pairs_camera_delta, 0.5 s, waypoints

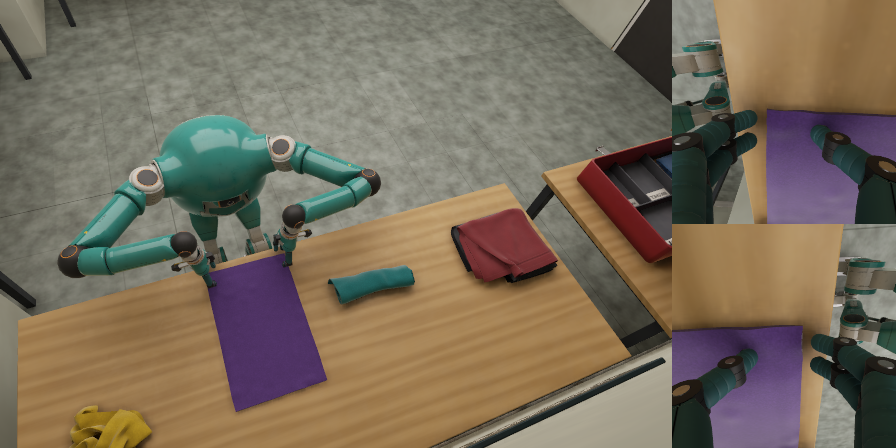R -412 167 1418, 8 47 88, -35 -81 47, 47, tips 0 -33 145, 12 32 147, -12 32 147. L -186 109 1477, -25 56 79, 34 82 -47, 48, tips 0 33 145, 12 -32 147, -12 -32 147. Base. Camera 2130, 8 -55 -83

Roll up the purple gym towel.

R: position x=+0 y=+2 z=+4 rotation rx=+0.0 ry=+0.1 rz=+0.1 grip=+1 thumb thumb_x=+0 thumb_y=+0 thumb_z=+0 index index_x=+0 index_y=+0 index_z=+0 middle middle_x=+0 middle_y=+0 middle_z=+0 | L: position x=+0 y=+2 z=+3 rotation rx=-0.1 ry=+0.0 rz=-0.1 grip=+1 thumb thumb_x=+0 thumb_y=-1 thumb_z=+1 index index_x=+0 index_y=+0 index_z=+0 middle middle_x=+0 middle_y=+0 middle_z=+0
